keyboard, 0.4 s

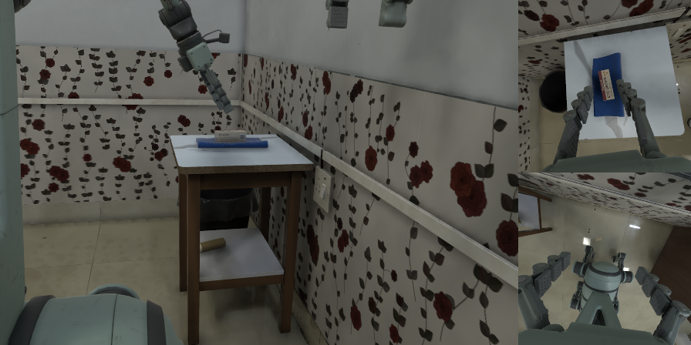R 110 -15 510, 0 100 0, 25 0 -97, 116. L -85 167 1156, 47 87 17, 34 0 -94, 48. Camera 761, 1 29 96, 100 -5 0

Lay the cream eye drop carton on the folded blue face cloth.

L> a16 r38 s6
